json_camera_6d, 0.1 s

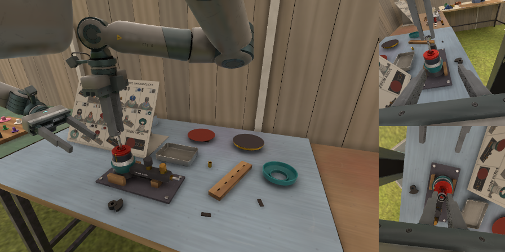R -218 10 594, 3 91 42, 30 -41 86, 21. L -343 48 632, 85 50 -16, -39 39 -84, 78. Base. Camera 431, -2 -91 -42
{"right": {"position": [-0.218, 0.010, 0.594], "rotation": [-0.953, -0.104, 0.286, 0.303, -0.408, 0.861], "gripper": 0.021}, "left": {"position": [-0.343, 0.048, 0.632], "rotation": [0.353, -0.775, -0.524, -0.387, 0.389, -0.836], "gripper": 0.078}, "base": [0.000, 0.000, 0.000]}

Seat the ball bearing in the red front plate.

{"right": {"position": [-0.217, 0.012, 0.597], "rotation": [-0.953, -0.105, 0.285, 0.303, -0.408, 0.861], "gripper": 0.015}, "left": {"position": [-0.343, 0.048, 0.632], "rotation": [0.353, -0.775, -0.524, -0.387, 0.389, -0.836], "gripper": 0.078}, "base": [0.000, 0.000, 0.000]}
